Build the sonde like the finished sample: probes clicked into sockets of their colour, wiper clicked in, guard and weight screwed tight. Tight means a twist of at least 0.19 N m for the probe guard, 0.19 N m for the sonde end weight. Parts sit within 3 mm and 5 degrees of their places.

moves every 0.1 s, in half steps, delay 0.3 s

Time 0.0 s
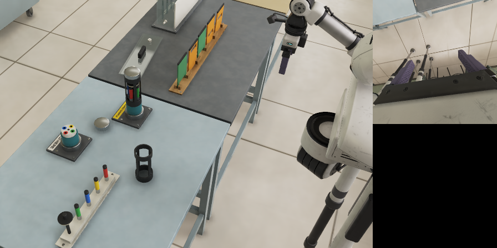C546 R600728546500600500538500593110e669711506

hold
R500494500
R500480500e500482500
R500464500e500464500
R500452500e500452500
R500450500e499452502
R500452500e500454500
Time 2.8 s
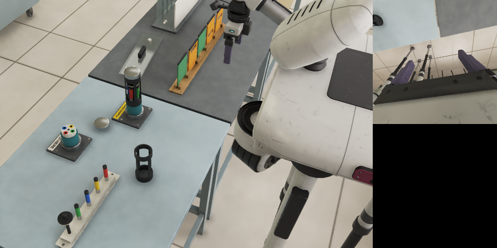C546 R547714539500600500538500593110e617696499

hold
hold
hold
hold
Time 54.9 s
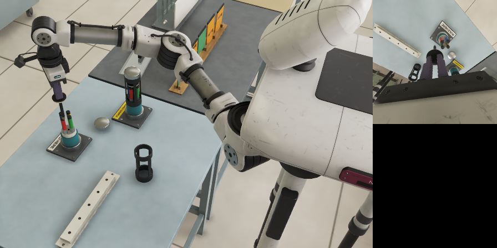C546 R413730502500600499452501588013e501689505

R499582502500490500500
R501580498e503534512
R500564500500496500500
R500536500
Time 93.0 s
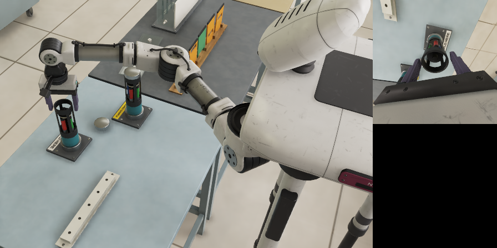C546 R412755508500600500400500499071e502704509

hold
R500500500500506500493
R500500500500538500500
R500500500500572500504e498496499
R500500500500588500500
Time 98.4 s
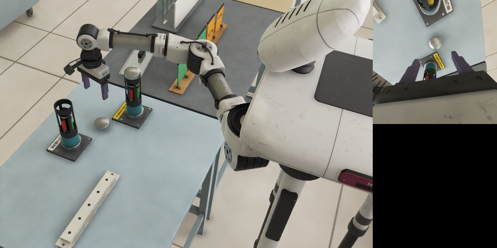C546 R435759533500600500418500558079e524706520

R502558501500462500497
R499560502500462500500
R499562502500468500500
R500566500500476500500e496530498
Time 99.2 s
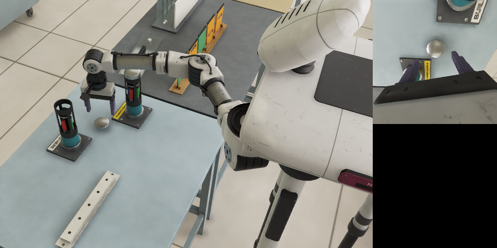C546 R436787534500600500401500511080e525720521

R500504500
hold
R500500500
hold
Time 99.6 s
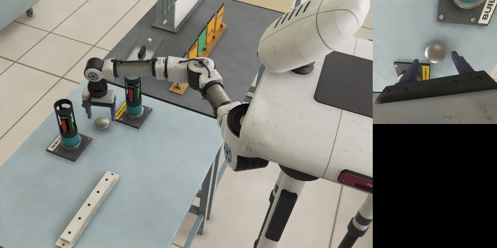C546 R436792534500600500401500511080e525723521

hold
R496518498
R495536496
R495540496
R498530499
R502516501
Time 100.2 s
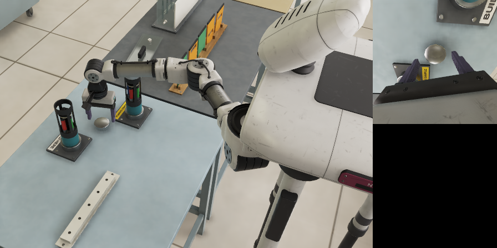C546 R436796534500600501401500511080e524725520

hold
R500500500
R500500500500500500460
R500500500500500500460
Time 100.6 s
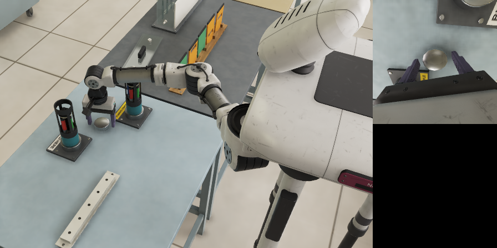C546 R436800534500600501401500511080e524727520

R500500500500500500460
R500500500500500500460
R500500500498500499460
R500500500500500500490
R500498500500500500490
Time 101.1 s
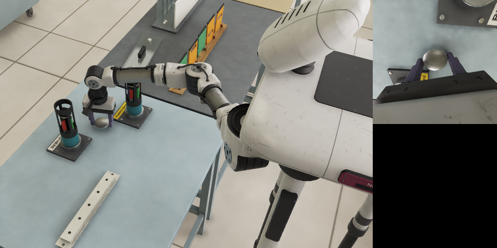C546 R436800534500600501401500511058e524727520

R500494500500500500490
R500486500
R499478502
R499474502
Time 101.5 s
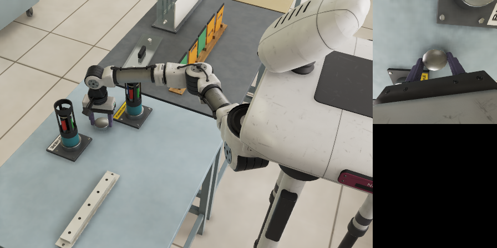C546 R436800534500600500401500511058e524727520

R500476500
R500482500
hold
R500494500
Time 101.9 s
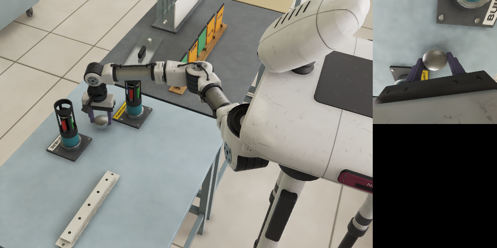C546 R436796534500600500401500511058e524725520

Re500494500
hold
hold
R500472500500486500500
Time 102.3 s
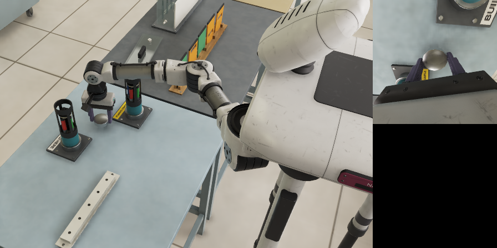C546 R436795534500600500401500511058e524725520

R498446499500472500500
R497428497500464500500e503460503
R496428494500462500500e499462502
R492428492500462500500e496460500
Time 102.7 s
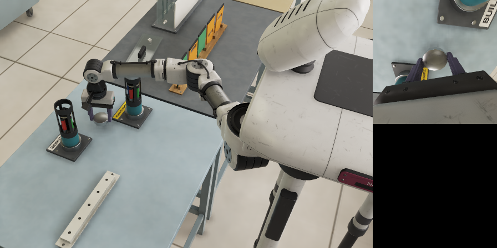C546 R436790534500600500400500501058e525722520

R490428489500462500500
R490430487500462500500
R489430486500462500500
R486432483500462500500
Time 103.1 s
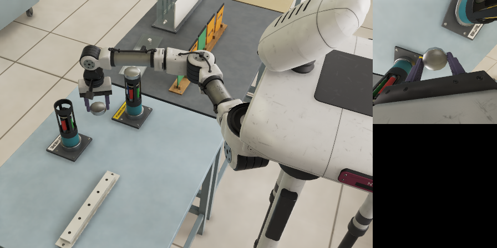C546 R434777533500600500403500477058e524716521

R481434478500462500500e478464490
R478436475500462500500e479464488
R476438474500462500500e473466486
R474440471500462500500
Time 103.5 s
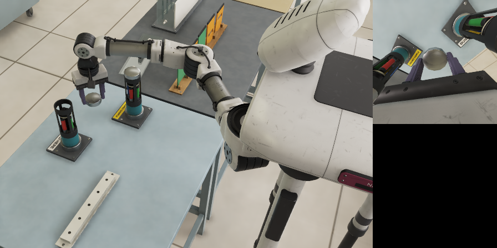C546 R432763529500600500413500450058e522710520

R472442470500462500500
R470444465500462500500
R468446464500462500500
R463452460500462500500
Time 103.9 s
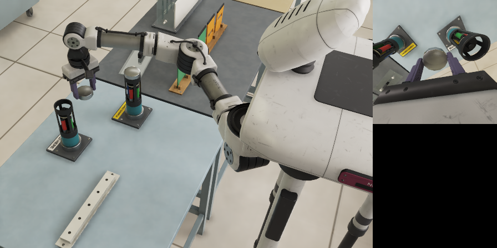C546 R425749523500600500433500426058e515702516

R460462456500462500500e460480471
R459474455500462500500e461484470
R460488456500466500500e460496471
R472512470500476500500e477510483
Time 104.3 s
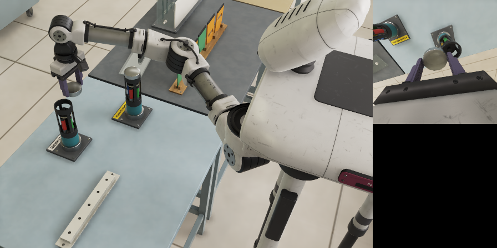C546 R418739515500600500457500410058e506697511

R487530485499488502500e490514498
R497526497e505510504
R500510500
hold
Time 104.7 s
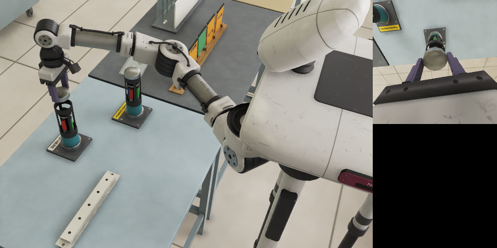C546 R412740508500600500473500404058e501697507

R503500499
hold
hold
R500496500
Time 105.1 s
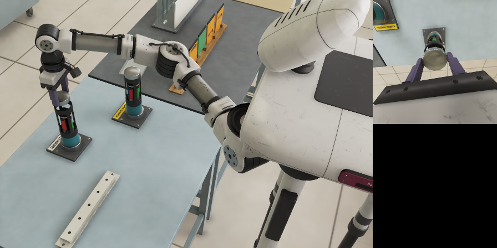C546 R412744508500600500474500403058e501699507

hold
R500496500
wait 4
R503496499
hold
hold
hold
R503502499
